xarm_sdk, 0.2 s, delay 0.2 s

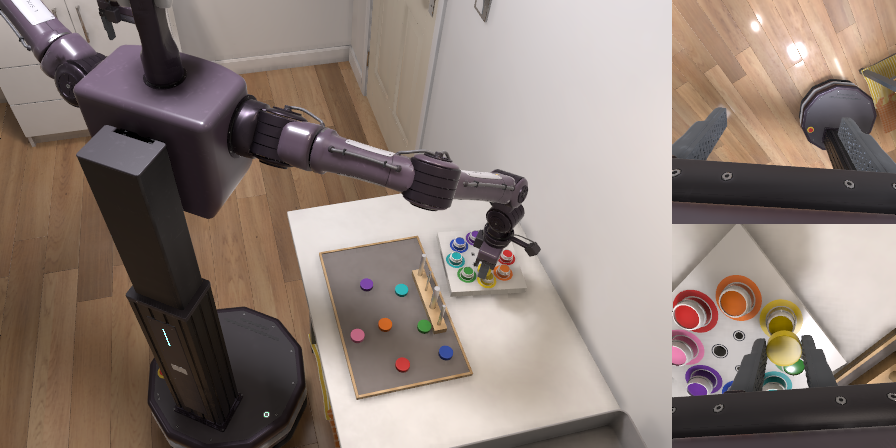R 275 -676 73, 0 0 -100, -99 12 0, 33. L 436 421 343, 0 0 -100, 0 -100 0, 110. Base. Camera -688 -643 1302, 59 23 -77, 38 -92 2
right.set_servo_cartesian([274.6, -676.3, 72.7, 179.9, 0.2, -96.9])
right.set_gripper_position(256)
left.set_servo_cartesian([436.5, 420.6, 342.8, 180.0, 0.1, 0.0])
left.set_gripper_position(850)
base.move(0.0, 0.0, 0.0)

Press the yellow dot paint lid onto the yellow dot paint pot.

right.set_servo_cartesian([274.1, -691.0, 64.2, 180.1, -0.1, -96.0])
right.set_gripper_position(182)
left.set_servo_cartesian([436.6, 420.9, 342.6, 179.9, 0.0, 0.0])
base.move(-0.1, 0.1, 0.0)
